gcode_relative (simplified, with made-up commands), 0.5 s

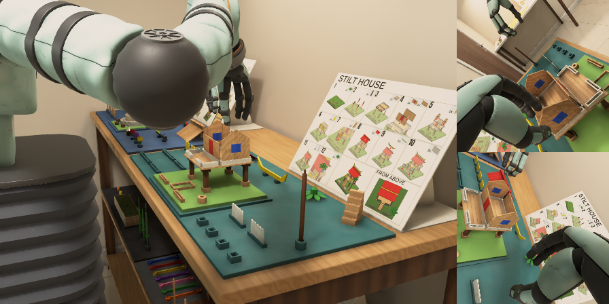R 410 -191 228, 1 1 -100, 80 60 1, 40, tips 13 13 104, 18 66 105, 3 65 106. L 485 90 188, 2 -10 -100, -1 100 -10, 22, tips 13 -22 104, 18 -57 105, 4 -57 105. Base. Camera 77 -902 388, 40 87 -28, 91 -41 0

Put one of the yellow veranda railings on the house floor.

T1 G91 G1 X0.0 Y0.0 Z0.0 A0.0 B0.0 C0.0 S40.5
T2 G91 G1 X4.2 Y36.2 Z-6.2 A0.1 B0.2 C14.0 S21.8
